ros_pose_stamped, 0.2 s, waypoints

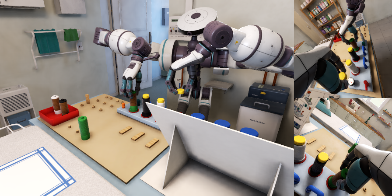R 657 -220 137, 0 0 -100, 98 -21 0, 30, tips 22 31 153, 30 82 155, 6 82 155. L 717 43 214, 0 0 -100, -20 98 0, 23, tips 21 -38 153, 30 -80 154, 6 -81 154. Base. Camera 1444 192 479, -85 -36 -38, -38 92 -2
right_pose: {position: {x: 0.6572, y: -0.2196, z: 0.1369}, orientation: {x: 0.778, y: 0.628, z: 0.000, w: 0.002}}
right_gripper: {position: 0.0302}
right_thumb: {thumb_x: 0.0218, thumb_y: 0.0312, thumb_z: 0.1530}
right_index: {index_x: 0.0297, index_y: 0.0815, index_z: 0.1545}
right_middle: {middle_x: 0.0056, middle_y: 0.0821, middle_z: 0.1551}
left_pose: {position: {x: 0.7174, y: 0.0432, z: 0.2139}, orientation: {x: 0.103, y: -0.995, z: 0.001, w: 0.002}}
left_gripper: {position: 0.0228}
left_thumb: {thumb_x: 0.0214, thumb_y: -0.0375, thumb_z: 0.1528}
left_index: {index_x: 0.0298, index_y: -0.0802, index_z: 0.1539}
left_middle: {middle_x: 0.0055, middle_y: -0.0813, middle_z: 0.1543}
base: {forward: 0.0000, left: 0.0000, turn_left: 0.000}

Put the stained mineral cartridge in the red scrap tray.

right_pose: {position: {x: 0.6572, y: -0.2196, z: 0.1669}, orientation: {x: 0.778, y: 0.628, z: -0.001, w: 0.001}}
right_gripper: {position: 0.0142}
right_thumb: {thumb_x: 0.0230, thumb_y: 0.0557, thumb_z: 0.1464}
right_index: {index_x: 0.0296, index_y: 0.0677, index_z: 0.1503}
right_middle: {middle_x: 0.0065, middle_y: 0.0715, middle_z: 0.1510}
left_pose: {position: {x: 0.7179, y: 0.0429, z: 0.2139}, orientation: {x: 0.110, y: -0.994, z: 0.001, w: 0.001}}
left_gripper: {position: 0.0079}
left_thumb: {thumb_x: 0.0224, thumb_y: -0.0477, thumb_z: 0.1501}
left_index: {index_x: 0.0295, index_y: -0.0740, index_z: 0.1522}
left_middle: {middle_x: 0.0063, middle_y: -0.0762, middle_z: 0.1522}
base: {forward: -0.0001, left: 0.0000, turn_left: 0.000}
